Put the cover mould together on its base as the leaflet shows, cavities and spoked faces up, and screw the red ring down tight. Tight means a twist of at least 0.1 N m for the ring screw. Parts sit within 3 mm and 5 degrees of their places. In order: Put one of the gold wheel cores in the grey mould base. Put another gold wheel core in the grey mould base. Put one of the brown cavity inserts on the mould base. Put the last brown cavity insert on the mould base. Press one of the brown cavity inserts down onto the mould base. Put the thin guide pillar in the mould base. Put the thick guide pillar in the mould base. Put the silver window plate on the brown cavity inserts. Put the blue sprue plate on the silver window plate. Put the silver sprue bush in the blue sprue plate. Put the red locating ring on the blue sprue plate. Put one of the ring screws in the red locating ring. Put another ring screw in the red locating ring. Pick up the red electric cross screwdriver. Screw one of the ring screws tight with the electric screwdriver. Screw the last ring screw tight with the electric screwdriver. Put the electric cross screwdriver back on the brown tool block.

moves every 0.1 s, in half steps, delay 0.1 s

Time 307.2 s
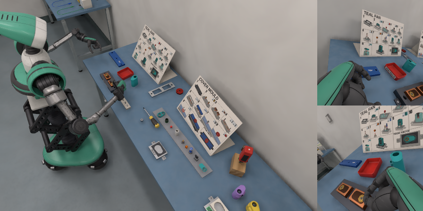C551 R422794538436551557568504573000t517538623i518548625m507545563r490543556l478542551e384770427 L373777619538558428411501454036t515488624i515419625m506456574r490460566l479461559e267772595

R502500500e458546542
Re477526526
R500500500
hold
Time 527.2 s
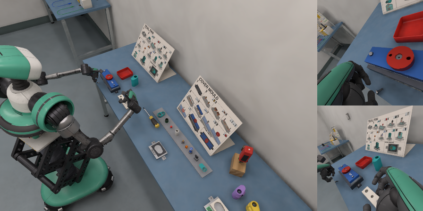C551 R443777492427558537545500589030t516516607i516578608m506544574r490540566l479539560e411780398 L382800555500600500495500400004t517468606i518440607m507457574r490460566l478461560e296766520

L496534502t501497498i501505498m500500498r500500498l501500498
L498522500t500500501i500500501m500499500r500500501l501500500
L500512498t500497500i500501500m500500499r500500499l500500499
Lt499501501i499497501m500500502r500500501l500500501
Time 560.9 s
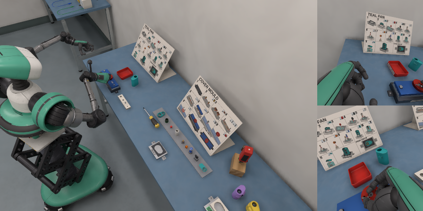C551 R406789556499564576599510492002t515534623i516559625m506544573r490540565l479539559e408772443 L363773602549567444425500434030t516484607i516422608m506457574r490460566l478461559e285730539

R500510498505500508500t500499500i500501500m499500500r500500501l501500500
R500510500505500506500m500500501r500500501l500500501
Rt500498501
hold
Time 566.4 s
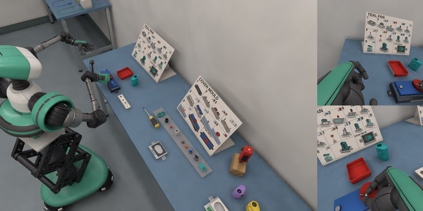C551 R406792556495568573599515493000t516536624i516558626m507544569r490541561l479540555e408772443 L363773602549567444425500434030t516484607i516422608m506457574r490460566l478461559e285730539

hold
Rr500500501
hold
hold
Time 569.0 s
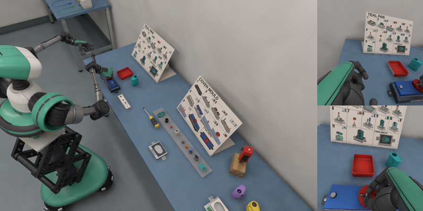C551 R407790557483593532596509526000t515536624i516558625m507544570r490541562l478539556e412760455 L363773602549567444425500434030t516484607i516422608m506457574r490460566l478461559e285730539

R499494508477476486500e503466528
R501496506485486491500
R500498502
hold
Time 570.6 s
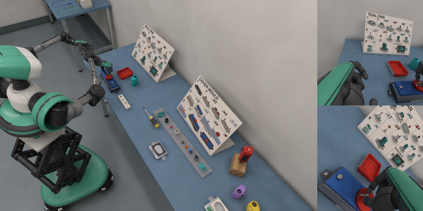C551 R407788560505599485579505562000t516536625i516558625m507544570r490541562l478539556e406744470 L363773602548567444425500434030t516484607i516422608m506457574r490460566l478461559e285730539

R492502505482478480500e484466520
R490502505482476480500e480470518
R492504505482476478500e480474516
R492502505486478479500e481476514
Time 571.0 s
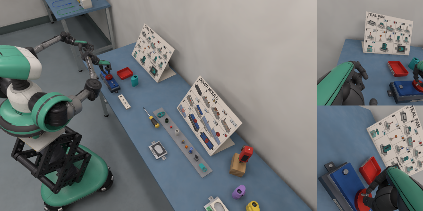C551 R406789561522594474569504573000t516536625i516558625m507544570r490541562l478539556e403737474 L363773602548567444425500434030t516484607i516422608m506457574r490460566l478461559e285730539

R494504501491488487500e489482507
R498504500
R500506498
hold
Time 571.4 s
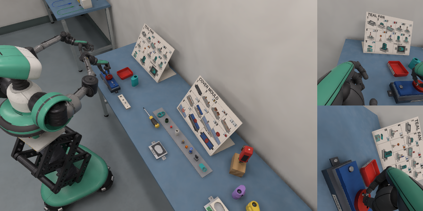C551 R405789561533589469561504579000t516536625i516558625m507544570r490541562l478539556e400733476 L363773602549567444425500434030t516484607i516422608m506457574r490460566l478461559e285730539

R500502500
hold
hold
hold
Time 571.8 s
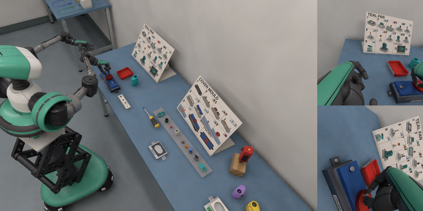C551 R406790561533589469562504579000t516536625i516558625m507544570r490541562l478539556e400734476 L363773602548567444425500434030t516484607i516422608m506457574r490460566l478461559e286730539

R498498500
Rt500502499
R498498500t500501500i500499500
Rt500499500i500501500
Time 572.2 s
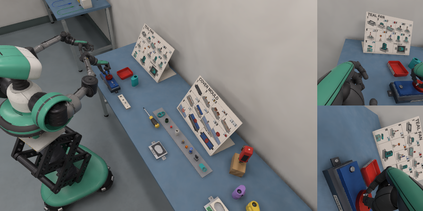C551 R405790562533589469562504579000t516536625i516558625m507544570r490541562l478539556e399734476 L363773602549567444425500434030t516484607i516422608m506457574r490460566l478461559e285730539

Rt500499500i500501500
Rt500498500i500502500
Rt500497500i500503500
Rt500495500i499504500
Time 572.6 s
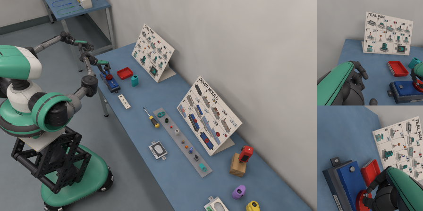C551 R405790562533589469562504579002t516534625i516560626m507544570r490541562l478539556e399733476 L363773602549567444425500434030t516484607i516422608m506457574r490460566l478461559e285730539

Rm500500502r500500502l500500502
Rt500498500
Rm500500502
Rt500499500i500501500m500500502r500500502l500500502
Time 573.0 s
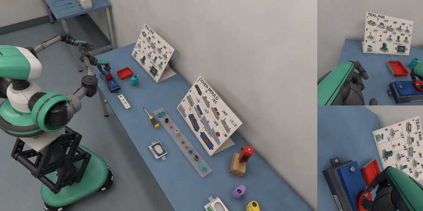C551 R405790562533589469562504579009t516530625i515563626m507544572r490541564l478539558e399733476 L363773602549567444425500434030t516484607i516422608m506457574r490460566l478461559e285730539

hold
R500498500r500499501l501500501
R500492500r500499501
R500486500
R500480498
R500478498
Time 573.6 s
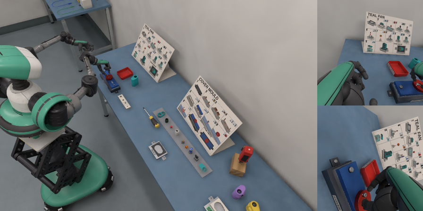C551 R405788562533589470562504579010t515529625i515564626m507544574r490540566l479539559e400733476 L363773602549567444425500434030t516484607i516422608m506457574r490460566l478461559e285730539

R500478498
R500480500
R500486500
hold
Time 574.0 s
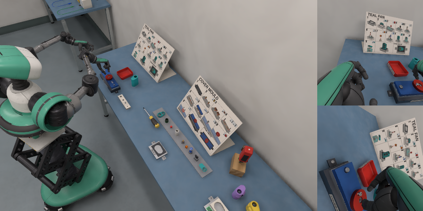C551 R405784562533589470562504579010t515529625i515564626m507544574r490540566l479539559e401731476 L363773602549567444425500434030t516484607i516422608m506457574r490460566l478461559e285730539

hold
hold
R509494489504500504500t500498500i500502500e533492491
R518486476511502509500
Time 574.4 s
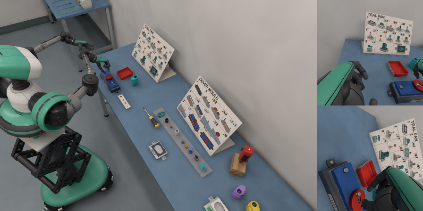C551 R405783562533590470562504579010t515529625i515564626m507544574r490540566l479539559e401731476 L363773602549567444425500434030t516484607i516422608m506457574r490460566l478461559e285730539

R530480463518506516500
R535476452520508522500
R541476446523510526500
R542478441525510528500
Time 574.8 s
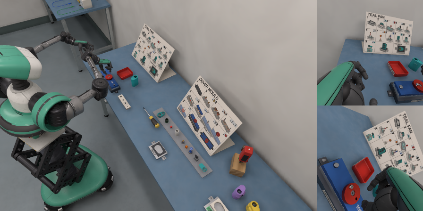C551 R411779553519597483565501576013t515527625i515566626m507544574r490540566l479539559e421733465 L363772602549567444425500434030t516484607i516422608m506457574r490460566l478461559e285730539

R542482439527512527500e586518413
R542488438527510527500e577516408
R542492438527510527500
R542498438525510528500
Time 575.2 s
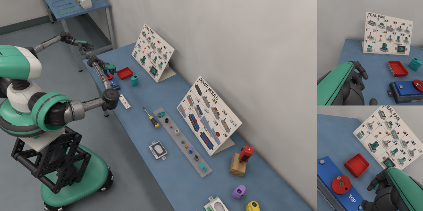C551 R418777543503600499570498572013t515527625i515566626m507544574r490540566l479539559e434735452 L363772602549567444425500434030t516484607i516422608m506457574r490460566l478461559e286730539

R542502438525512528500
R542508438527510527500
R542510436527510527500
R541514432527510527500
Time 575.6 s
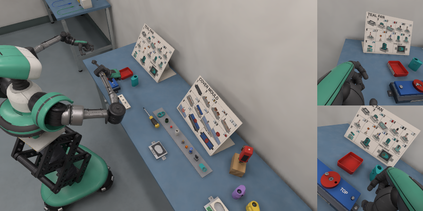C551 R426777529484596521576498565013t515527625i515566626m507544574r490540566l479539559e445740424 L363773602549567444425500434030t516484607i516422608m506457574r490460566l478461559e286730539

R543518429527510527500e521484373
R547522425527510525500
R550528419529510525500
R552534414529510525500
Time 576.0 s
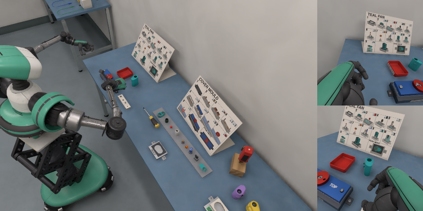C551 R435781515471586542581499559013t515527625i515566626m507544574r490540566l479539559e448736397 L363773602548567444425500434030t516484607i516422608m506457574r490460566l478461559e286730539

R552538414526510521500
R546538421522508518500
R539534432518506514500
R534530442515506513500
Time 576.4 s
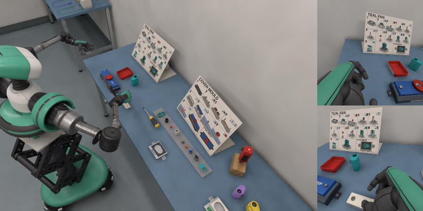C551 R444788499465574557584499554013t515527625i515566626m507544574r490540566l479539559e445725379 L363772602549567444425500434030t516484607i516422608m506457574r490460566l478461559e285730539

R527524453513504511500
R520518464509504507500
R510510481504502504500
R503504494
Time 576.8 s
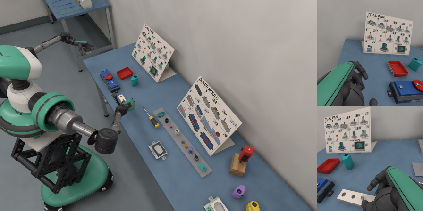C551 R448791492462569562585499552013t515527625i515566626m507544574r490540566l479539559e443720375 L363772602549567444425500434030t516484607i516422608m506457574r490460566l478461559e285730539

hold
hold
hold
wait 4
R497510514500500502500t500503499i500498499
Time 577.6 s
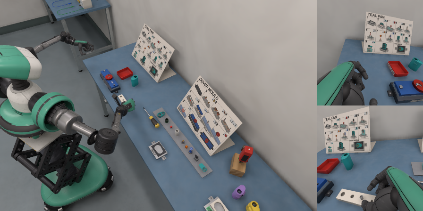C551 R448792491462569562585499552013t515527625i515566626m507544574r490540566l479539559e443720375 L363773602549567444425500434030t516484607i516422608m506457574r490460566l478461559e285730539

R497522528t500505499i500496499m500499499r500500498l500500499
R494532537t500502500i500499500m499499500r499500500l500499500
R493534535t500502500i500499500m499500499r500500499l500500499
R493530527t500501500i500499500m500500498r500501499l500500499
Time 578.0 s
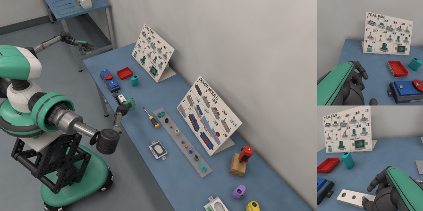C551 R448795496462568562585500552007t516531624i515563625m507543573r490540565l479539559e444726378 L363773602548567444425500434030t516484607i516422608m506457574r490460566l478461559e285730539

R494522517t500502500r500501498l500501498
R495512507t500501500i499500500m500500502r500500501l500500501
R496504502t500502500i500499500m500500501r500500501l500500501
Rt500499500i500501500m500500502r500500502
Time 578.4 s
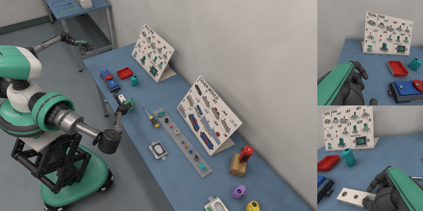C551 R446801500462568562585500552006t516532624i515562625m506543573r490540565l479539558e444733382 L363772602548567444425500434030t516484607i516422608m506457574r490460566l478461559e285730539

Rt499499500l500500501
hold
R502500500
R502504500
R502508500
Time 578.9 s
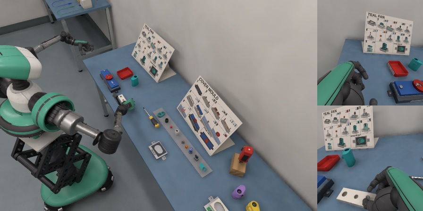C551 R447801500462568562585500552007t515531624i515563625m507543574r490541566l478539560e444733382 L363773602549567444425500434030t516484607i516422608m506457574r490460566l478461559e285730539

R500508498e500502504
R500506500e502498504
R500504500
hold
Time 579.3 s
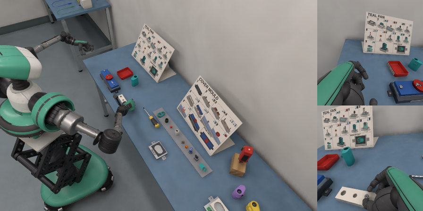C551 R447802500462568562585500552007t515531624i515563625m507543574r490541566l478539560e445733382 L363773602548567444425500434030t516484607i516422608m506457574r490460566l478461559e285730539

R498502500
R500498500t500499500
hold
L500500500
